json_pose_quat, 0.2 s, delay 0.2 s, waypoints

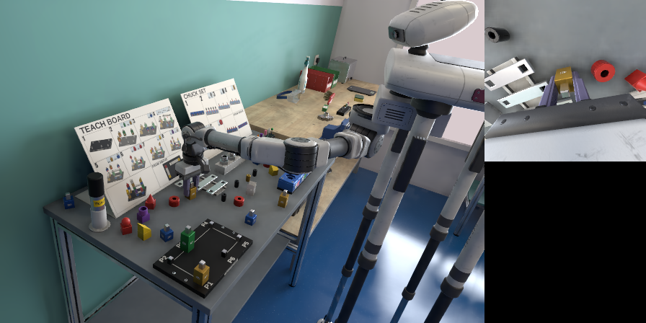R 760 257 909, 0 0 -100, 34 94 0, 28. Base. Camera 304 1162 1579, 26 -85 -47, -93 -35 12
{"arm": {"position": [0.760, 0.257, 0.909], "rotation": [0.001, 0.172, 0.985, 0.001], "gripper": 0.028}, "base": [0.000, 0.000, 0.000]}

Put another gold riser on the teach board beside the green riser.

{"arm": {"position": [0.760, 0.258, 0.946], "rotation": [0.003, 0.177, 0.984, 0.001], "gripper": 0.000}}
